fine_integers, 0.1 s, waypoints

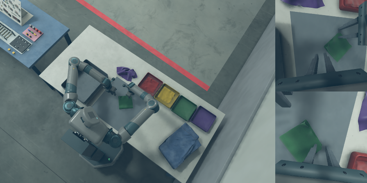R 578 -32 814, -4 0 -100, 100 1 -4, 38. L 470 110 879, 3 -26 -97, 12 -96 26, 24. Base. Camera -36 -429 2976, 30 16 -94, 58 -81 5
57822,-3229,81429,-21912,-22135,447,3779,47005,10983,87870,28741,1738,251,2390,0,0,0

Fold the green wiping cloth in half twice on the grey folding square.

57920,-3262,81075,-21825,-22022,727,3770,46951,11055,87823,28775,1730,257,2391,-14,-20,4
